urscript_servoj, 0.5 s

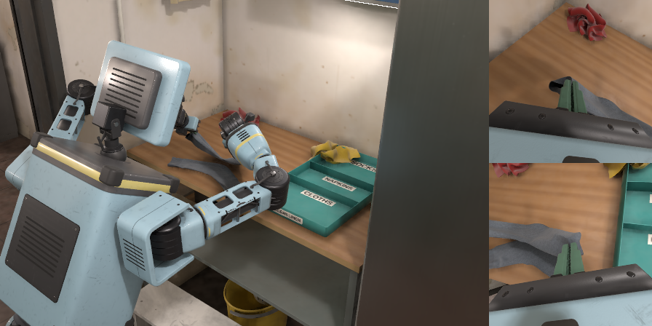R joints 122 20 -80 86 -117 75 49, 663 -29 118, 59 21 -78, 33 -94 0, 4. L joints 148 36 -120 96 -120 65 88, 688 258 116, 72 22 -66, 30 -95 1, 2. Torso joints 368. Base. Camera -620 -1073 969, 68 56 -47, 63 -77 0
servoj([2.1379, 0.3457, -1.3912, 1.5027, -2.0335, 1.3071, 0.8476]) # right
rq_move(247) # right
servoj([2.5793, 0.6346, -2.1015, 1.6821, -2.0908, 1.1273, 1.5306]) # left
rq_move(250) # left
set_torso([0.368])
set_base([0.000, 0.000, 0.0000])

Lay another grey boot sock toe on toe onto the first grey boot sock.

servoj([2.1517, 0.4102, -1.4175, 1.6920, -2.0438, 1.3444, 0.9750]) # right
rq_move(243) # right
servoj([2.5838, 0.7201, -2.0601, 1.8817, -2.1566, 1.2417, 1.6227]) # left
rq_move(255) # left
set_torso([0.365])
